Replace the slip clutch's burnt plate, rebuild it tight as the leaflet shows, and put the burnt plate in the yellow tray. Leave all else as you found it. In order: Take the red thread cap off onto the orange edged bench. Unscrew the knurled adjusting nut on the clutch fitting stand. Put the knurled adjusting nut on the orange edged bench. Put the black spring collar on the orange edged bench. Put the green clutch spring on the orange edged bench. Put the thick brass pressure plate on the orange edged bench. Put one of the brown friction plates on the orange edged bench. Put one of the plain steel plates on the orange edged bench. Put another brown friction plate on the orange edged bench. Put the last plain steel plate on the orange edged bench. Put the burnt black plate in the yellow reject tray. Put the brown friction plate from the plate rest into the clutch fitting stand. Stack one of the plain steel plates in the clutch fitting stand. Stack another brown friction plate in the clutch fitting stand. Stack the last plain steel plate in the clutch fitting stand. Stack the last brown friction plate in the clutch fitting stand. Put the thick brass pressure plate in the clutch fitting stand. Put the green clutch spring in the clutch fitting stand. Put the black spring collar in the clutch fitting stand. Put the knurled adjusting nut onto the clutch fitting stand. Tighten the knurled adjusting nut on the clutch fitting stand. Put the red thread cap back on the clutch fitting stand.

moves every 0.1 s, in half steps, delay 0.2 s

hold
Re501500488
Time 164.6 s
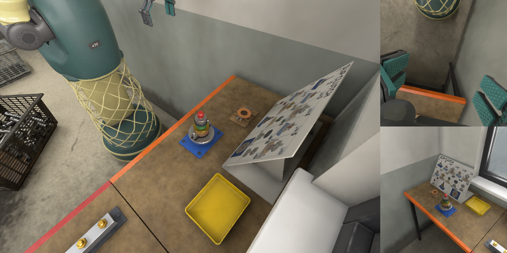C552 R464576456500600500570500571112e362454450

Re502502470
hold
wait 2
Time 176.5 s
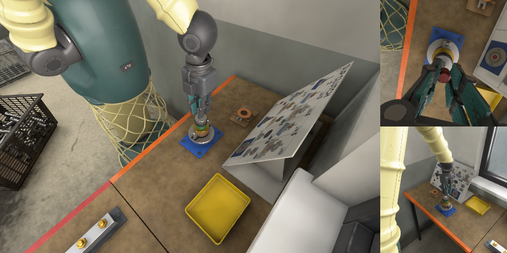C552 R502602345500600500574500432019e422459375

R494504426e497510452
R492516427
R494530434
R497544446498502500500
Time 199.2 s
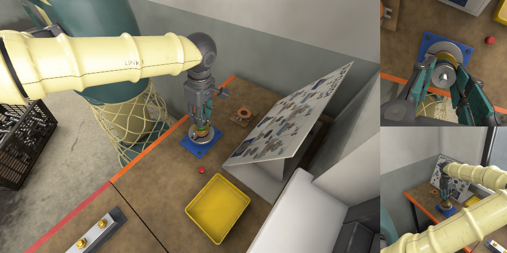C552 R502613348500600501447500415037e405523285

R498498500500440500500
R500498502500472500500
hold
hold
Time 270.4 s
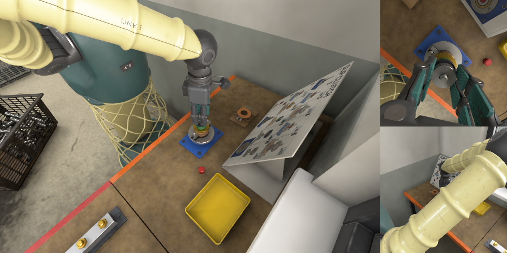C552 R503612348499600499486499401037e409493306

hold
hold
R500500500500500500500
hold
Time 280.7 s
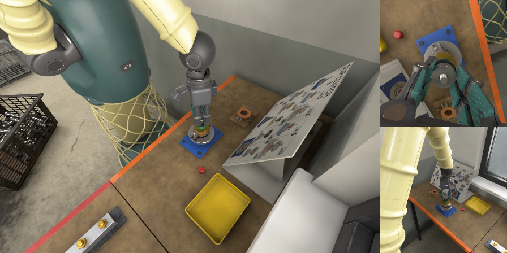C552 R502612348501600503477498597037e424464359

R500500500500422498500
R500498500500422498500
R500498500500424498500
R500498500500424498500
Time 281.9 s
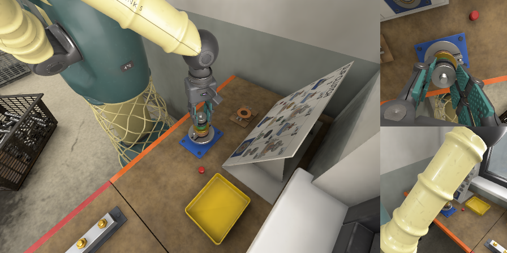C552 R503612348498600500407498464037e413478323

R500498500500422498500
R500498500500424498500
R500498500502424498500
R500500500502422498500
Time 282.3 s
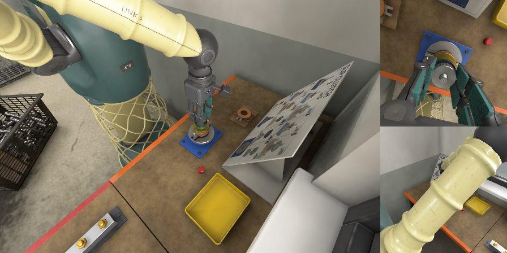C552 R503612348499600499450498413037e410488311

R500500502500422498500
R500500502500440500500
R500500502502472500500
hold
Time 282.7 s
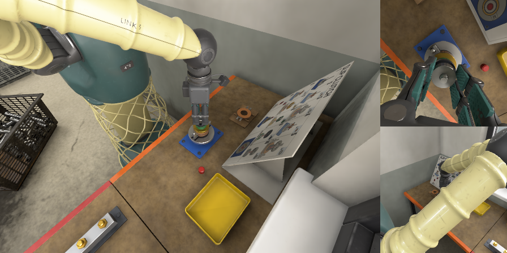C552 R502612348500600499505499400037e408495303

hold
R500500500500500500500
R500498500
hold
R500500500
hold
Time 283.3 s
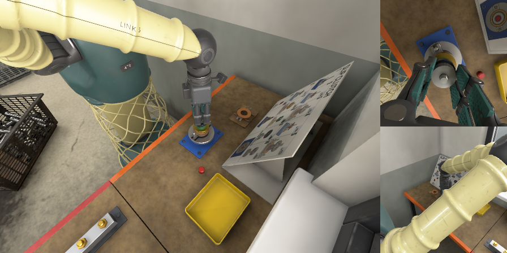C552 R502612348500600499512499401037e408495303

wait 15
R500500500500500500520
hold
hold
hold
hold
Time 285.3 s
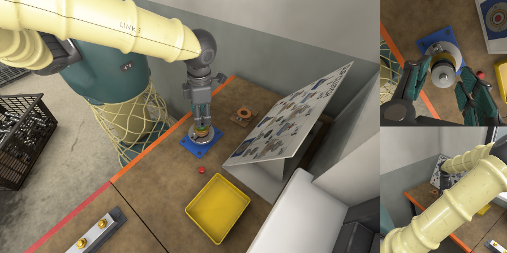C552 R502612348500600499512499401057e408495303

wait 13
R500500500502500500500
hold
hold
R500498502502500498500
hold
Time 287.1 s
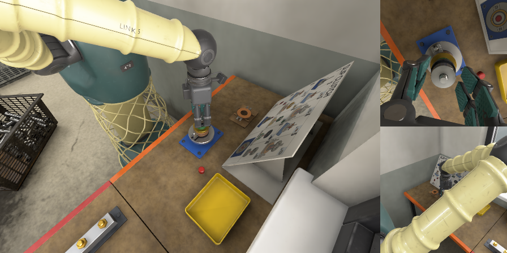C552 R502612348500600500512500401057e408496302

hold
hold
hold
R500500500500514500500
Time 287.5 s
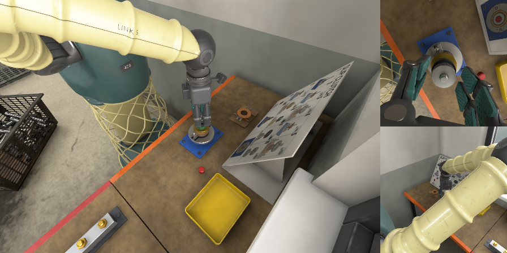C552 R502612348501600500512500401057e407496302

R500500500500538500500
R500500502500556500500
R500500502500560502500
R502498502502560500500
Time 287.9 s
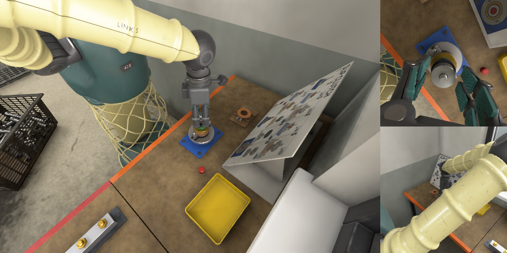C552 R502612348501600500487500401057e408492305

R502498498500560500500
R500498500500560500500
R500500502500560500500
R500500500500560500500
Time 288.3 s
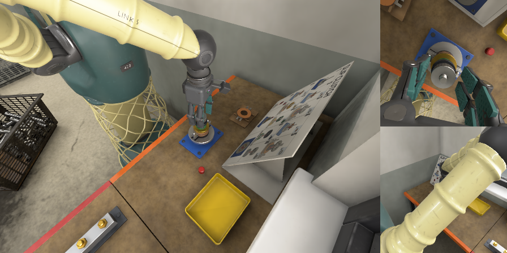C552 R503612348501600501444501417057e409486313

R500500500500560500500
R498500500500560502500
R500498502500560502500
R500498502500560500500
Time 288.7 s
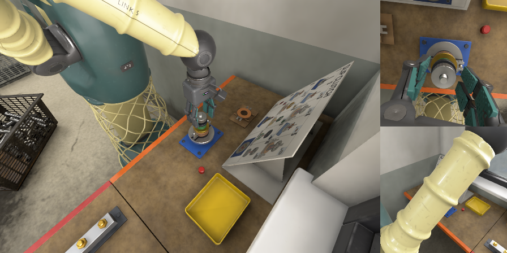C552 R502612348501600501413501452057e412479322

R500498500500560500500
R500500500500560500500
R500500500500558500500
R500500500500558500500
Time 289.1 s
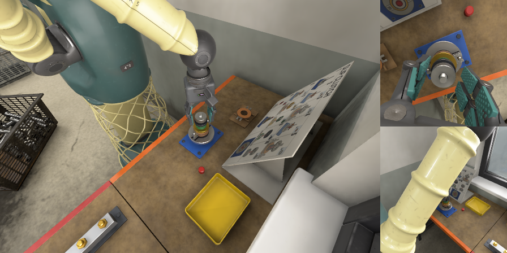C552 R502612348501600501400501491057e414474330

R500498500500560500500
R500500500500560500500
R500500500500560500500
R500500502500560500500
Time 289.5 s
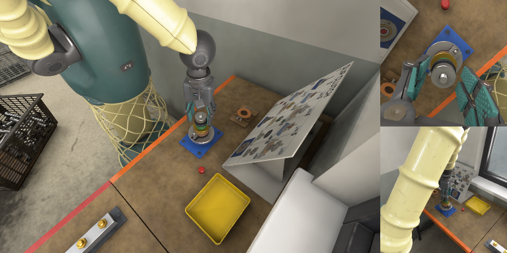C552 R502612348501600501407501536057e417469340

R500498502500560502500
R500498500500558502500
R500500500500560500500
R500500500500560500500
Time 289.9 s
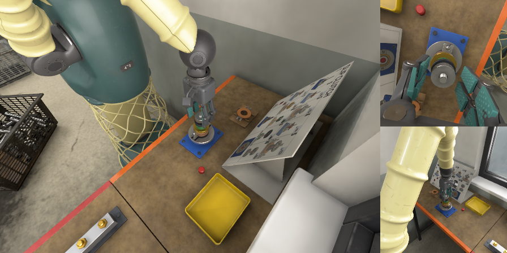C552 R502612348500600500437500578057e422465354

R500500500500558500500
R502500500500558500500
R502500500500546500500
R500500500500522500500
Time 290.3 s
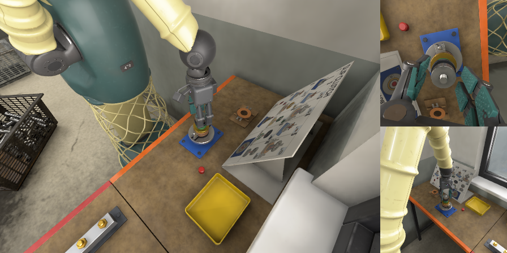C552 R502612348501600500473500596057e424463362

R498500500
hold
hold
hold
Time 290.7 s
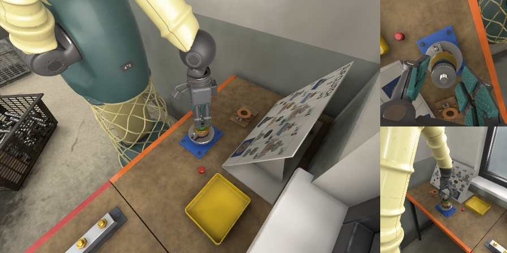C552 R502612347501600500488500599057e426463368

hold
hold
R500500500500500500460
R500500500500500500460
R500498500500500500460
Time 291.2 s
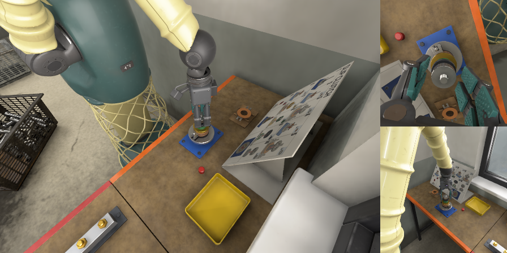C552 R502612348501600500488500599057e426463367

R500498500500500500463
hold
hold
hold
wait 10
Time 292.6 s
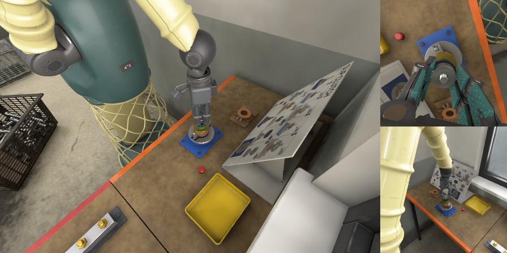C552 R502612348500600500488500599037e426463367

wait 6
R500498500500482500500
R500498500500452500500
R500498500500432500500
R500498500500426500500
R500498500500424498500
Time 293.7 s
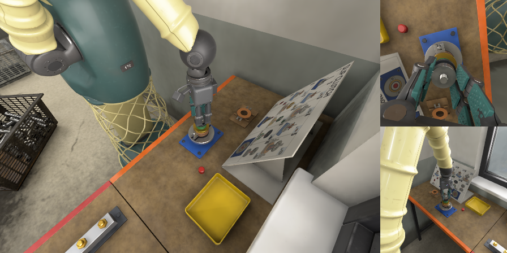C552 R502612348500600500458500591037e424464360

R500498500500424498500
R500498500500424498500
R500498500500424498500
R498500500500424500500
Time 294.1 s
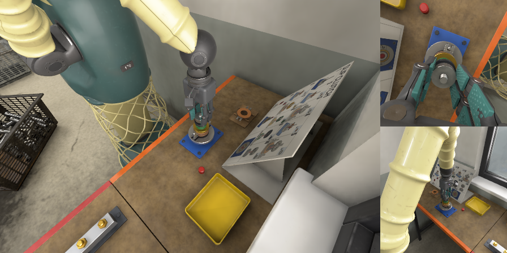C552 R502612348500600500415500552037e419467346

R500500500500422500500
R500500500500422500500
R498500500500424500500
R500498500500424500500
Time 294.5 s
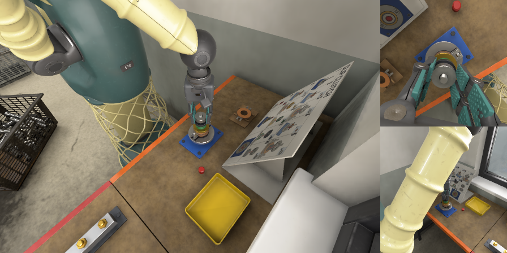C552 R502612348500600500400500495037e414473331

R500500500500424500500
R500500502500422498500
R500500502500422498500
R500498500500422500500
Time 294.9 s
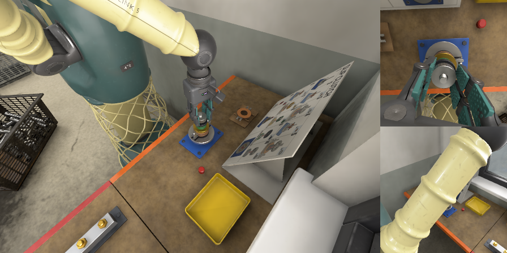C552 R502612348501600501420501440037e411481318

R502500502500422500500
R502500502500422500500
R500498500500424500500
R500500500500424500500
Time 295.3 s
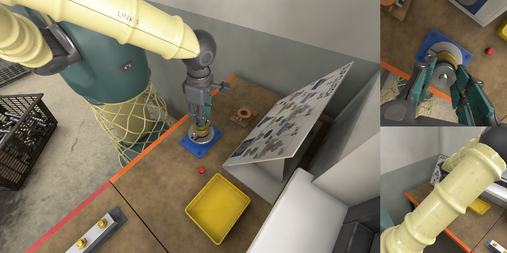C552 R503611348500600501468501405037e408490308

R500500500500434498500
R500500500500466500500
R500498502500492500500
hold
